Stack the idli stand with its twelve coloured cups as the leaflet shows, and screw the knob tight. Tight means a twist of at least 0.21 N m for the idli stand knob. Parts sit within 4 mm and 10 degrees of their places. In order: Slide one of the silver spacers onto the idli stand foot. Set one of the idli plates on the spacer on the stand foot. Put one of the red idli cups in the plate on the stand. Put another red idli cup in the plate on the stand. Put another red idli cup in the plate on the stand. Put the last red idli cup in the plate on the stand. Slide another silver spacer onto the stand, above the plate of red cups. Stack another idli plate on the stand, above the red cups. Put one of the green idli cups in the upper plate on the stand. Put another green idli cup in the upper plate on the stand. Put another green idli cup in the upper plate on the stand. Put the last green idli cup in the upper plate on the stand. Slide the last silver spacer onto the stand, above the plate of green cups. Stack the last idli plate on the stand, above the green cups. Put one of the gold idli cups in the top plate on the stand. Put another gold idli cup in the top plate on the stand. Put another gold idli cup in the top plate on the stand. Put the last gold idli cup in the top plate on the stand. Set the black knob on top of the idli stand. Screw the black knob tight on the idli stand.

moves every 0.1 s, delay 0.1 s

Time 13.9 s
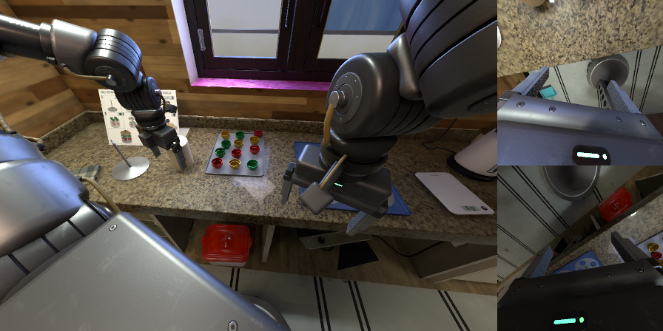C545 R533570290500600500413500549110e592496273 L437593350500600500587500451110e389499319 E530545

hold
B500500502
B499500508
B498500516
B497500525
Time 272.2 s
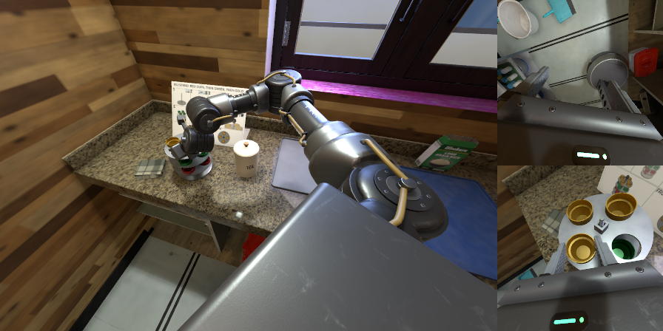C547 R432610375442564550565500576052e525551373 L370592205500600500572500569110e385498149 E457547

hold
hold
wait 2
R502491500
R506482502
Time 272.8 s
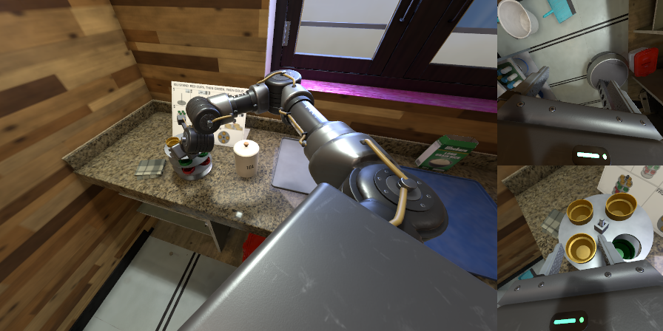C547 R433610375442564550566500576064e525551373 L370592205500600500572500569110e385498149 E457547

R520480505500501500500
R536485508500502501500
R549488513501502501500
R554490516501501501500e558495504
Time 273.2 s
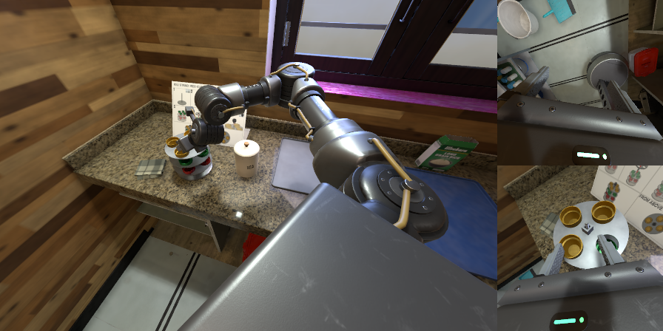C547 R443603378442563552567501574064e533547374 L370592205500600500572500569110e386498149 E457547

R557490518501501501500
R556490517501502501500
R556490517502502502500
R556492517502502502500
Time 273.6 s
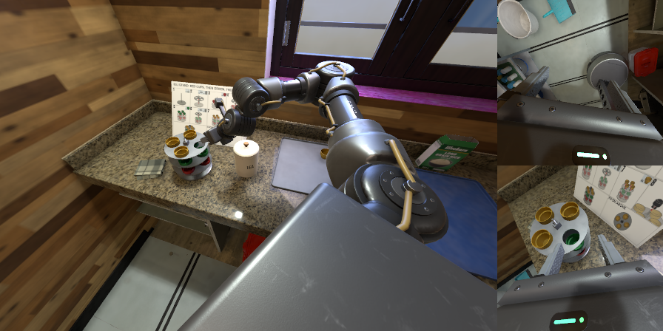C547 R465598385442561554568500573064e558546374 L370592205500600500572500569110e385498149 E457547

R557496516502503502500
R558498514501504501500
R559499512500505500500
R558499511499506499500
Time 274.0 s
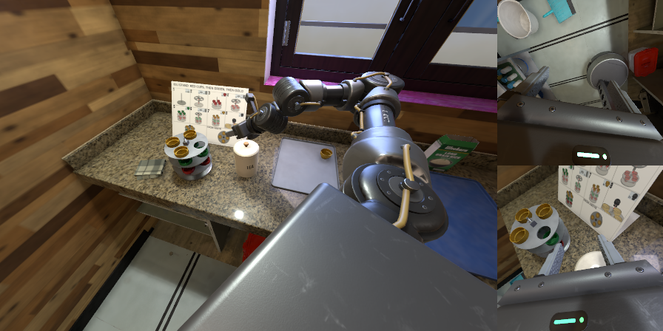C547 R489596391443559558572500570064e587550365 L369592205500600500572500569110e385498149 E457547

R560499509499507499500
R560500508499508499500
R561504508498508499500
R561508508498507499500
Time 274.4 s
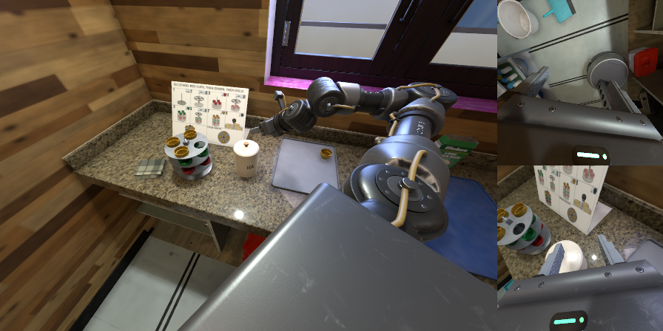C547 R513596395450560562578500562064e609551351 L370592205500600500572500569110e385498149 E457547

R560514508498506499500e540507452
R558518508499506499500e534509454
R554520509499506499500e526509459
R554523510499506499500
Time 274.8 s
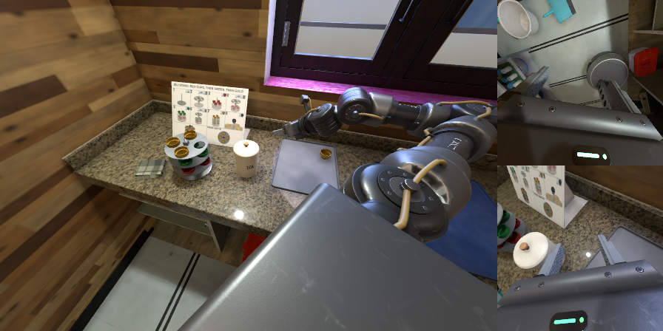C547 R538602399457562565584500555064e625553333 L370591205500600500572500569110e385497149 E457547

R551523510500505500500
R552527509500504499500
R552527508500504500500e512507470
R554529508499504500500e510509473
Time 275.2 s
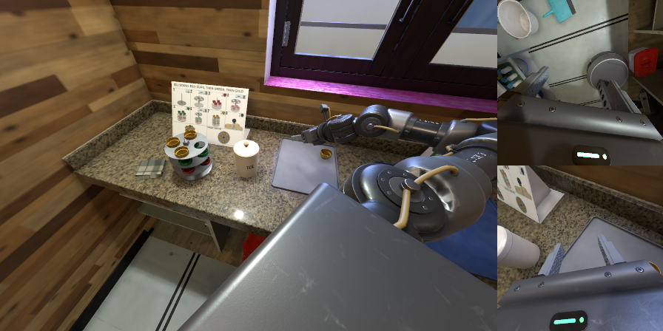C547 R559613403462563568587500549064e633556318 L370592205500600500572500569110e385498149 E457547

R555528508499505500500e508509476
R554526508500505499500e505507482
R553525506500504499500e504505485
R551524504500503500500e503506487
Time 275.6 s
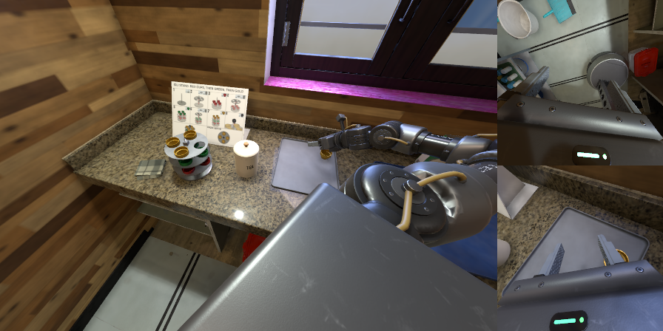C547 R581624406466564569590500544064e636559308 L370592205500600500572500569110e385498149 E457547

R542520502500503500500e502507490
R529516500
R515510499
R505503499500501500500
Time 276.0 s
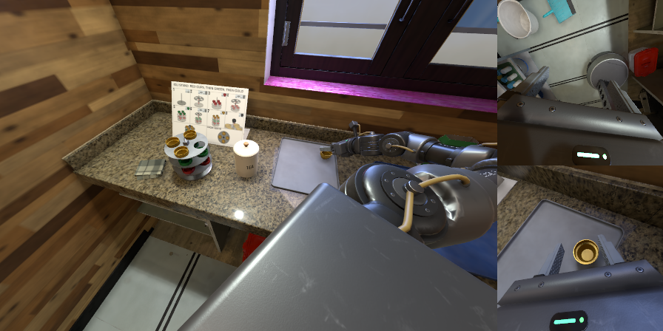C547 R597632407468564570591500541064e637562304 L370592205500600500572500569110e385498149 E457547

R500500500
hold
hold
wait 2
R499499500
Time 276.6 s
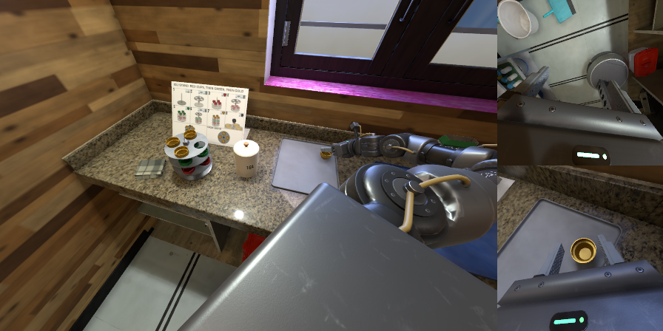C547 R597632407469564570591500540064e637562304 L370592205500600500572500569110e385498149 E457547

hold
hold
hold
R501509502
R501518503
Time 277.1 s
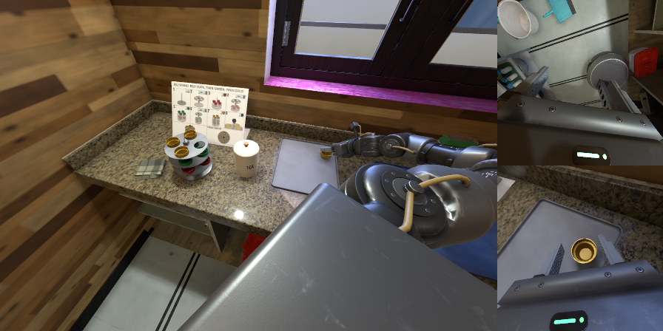C547 R597632407469564570591500540064e637562304 L370592205500600500572500569110e385498149 E457547

R501520503
R500515501
R500508500
hold
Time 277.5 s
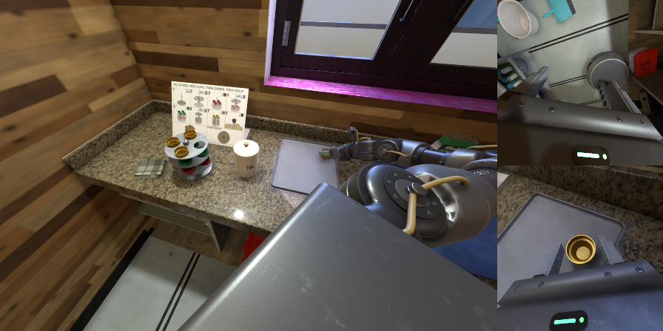C547 R597639408469564570591500540064e636565306 L370592205500600500572500569110e385498149 E457547

hold
hold
hold
R500500500499500500460
R500500500500500500460
